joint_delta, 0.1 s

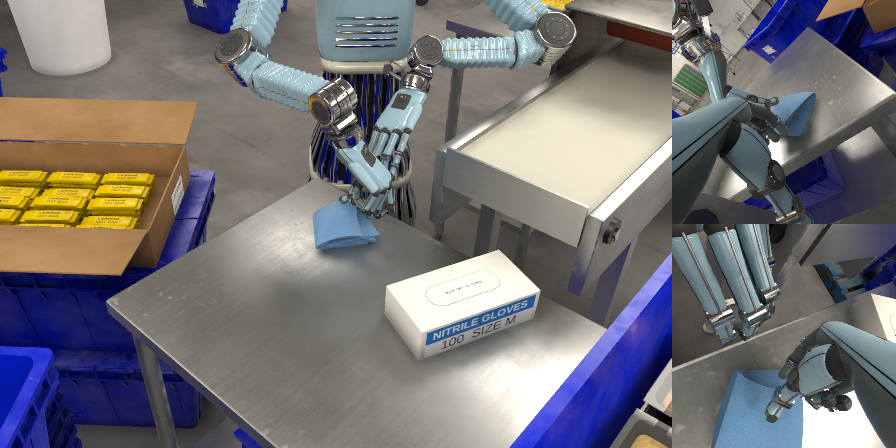R joints 56 29 -44 74 64 -80 -31, 547 -45 61, -15 -47 -87, 25 84 -49, 19, tips 16 58 128, 16 117 127, 7 70 82, -9 63 72, -20 61 62. L joints 42 52 -66 133 14 -68 53, 412 31 81, 1 13 -99, -82 57 7, 108, tips 16 -23 126, 25 -155 127, 6 -155 127, -11 -156 122, -28 -156 103. Torso joints 388. Camera 1676 -138 881, -79 3 -61, 4 100 0

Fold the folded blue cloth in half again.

R474515533533525533480504t500493499i500509500m501499500r500500499l501500500 Li500500500m500500500
